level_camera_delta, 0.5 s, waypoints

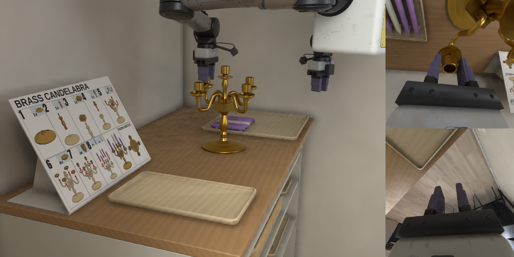R 482 272 1602, 0 100 0, 79 0 61, 28. L 50 222 1541, -1 100 0, -45 0 -89, 36. Base. Camera 1321, 0 26 97, 100 -1 0

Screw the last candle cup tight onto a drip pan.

R500500500500500500500 L500500500500364500500 B500500500
